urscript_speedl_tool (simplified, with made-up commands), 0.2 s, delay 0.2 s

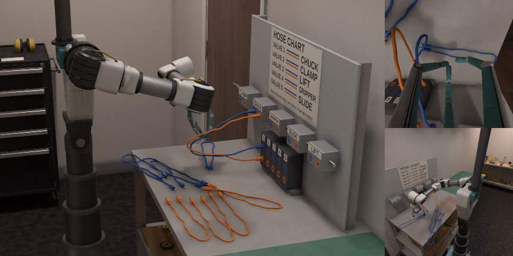R 54 919 2419, 30 95 -6, 33 -4 94, 14, tips 0 -6 199, 23 13 200, -6 3 200. Base. Camera 1025, 0 34 94, 100 -1 0

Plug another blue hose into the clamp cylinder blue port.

speedl(in_tool([0.000, -0.025, 0.049, 0.19, -0.07, 1.21]), a=5)
rq_move(236)
set_thumb([0.000, 0.000, 0.000])
set_index([0.000, 0.000, 0.000])
set_middle([0.000, 0.000, 0.000])
set_base([0.000, 0.000, 0.00])
